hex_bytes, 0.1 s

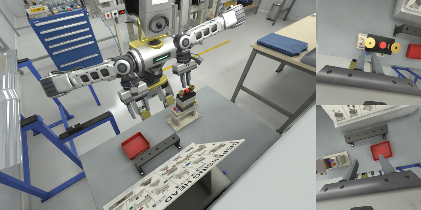R -98 492 421, 19 94 -28, -83 1 -56, 60. L 121 494 598, 14 96 -23, -85 0 -53, 19. Base. Camera 714, -3 73 68, 100 5 0

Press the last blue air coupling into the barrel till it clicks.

80080080080080080073B8F88177927C181B8CDD3E800800800
